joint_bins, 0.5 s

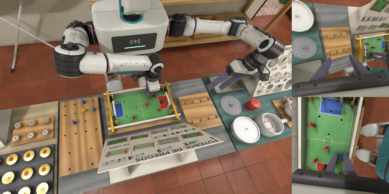R joints 117 3 -104 109 -68 70 9, 304 49 22, 0 0 -100, -100 0 0, 25. L joints 99 78 -74 100 115 -105 30, 390 363 139, 0 -34 -94, 0 -94 34, 76. Torso joints 254. Base. Camera 672 -116 747, -43 18 -89, 23 97 8

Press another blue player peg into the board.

131 130 132 127 132 132 126 40 128 128 128 128 128 128 128 152 128 128 128 128
